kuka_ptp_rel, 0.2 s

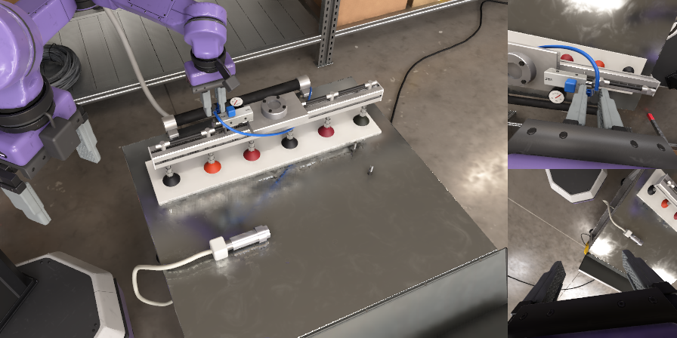R joints 142 2 72 71 104 117 -156, 420 61 1065, 0 0 -100, 0 100 0, 94. L joints 74 96 108 110 56 113 -67, 401 483 810, 0 0 -100, -70 -71 0, 21. Torso joints 580. Camera 786 -166 1535, -25 57 -79, 92 39 -1

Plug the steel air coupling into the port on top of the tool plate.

L: PTP_REL {A1 -0.22, A2 0.01, A3 -0.16, A4 -0.01, A5 0.16, A6 -0.52, A7 0.24}
L: GRIP(18.6)
